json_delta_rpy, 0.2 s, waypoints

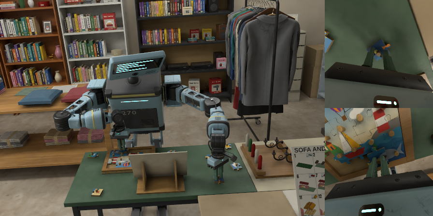R 338 -82 48, 3 3 -100, -13 -99 -3, 11. L 639 450 22, 0 1 -100, 66 -75 -1, 25. Base. Camera 1976 233 962, -93 -3 -38, -1 100 -6

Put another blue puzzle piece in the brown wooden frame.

{"right": {"position": {"x": 0.7, "y": 0.5, "z": -4.5}, "grip": 0.00}, "left": {"position": {"x": 0.4, "y": 0.0, "z": -1.0}, "rotation": {"roll": 0.1, "pitch": 0.0, "yaw": 0.0}}, "base": {"forward": -0.1, "left": 0.2, "turn_left": 0.0}}
